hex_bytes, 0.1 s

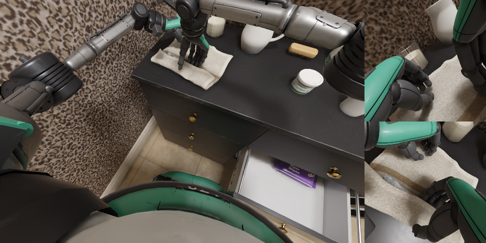R -1 367 426, -31 93 -19, 53 34 78, 52, tips 15 14 124, 21 80 125, 4 81 125, -13 81 122, -28 83 109. L 22 378 560, 45 89 6, -79 43 -44, 10, tips 15 -35 125, 21 -60 126, 4 -60 126, -12 -60 122, -28 -62 109. Base. Head 14 55. Camera 1250, -3 89 45, 100 4 0

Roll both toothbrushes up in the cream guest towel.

800800800800800800759800800800800800800800800800800800800800800800800800800800800800C53800800800800800800800800800800800800800800800800800800800800
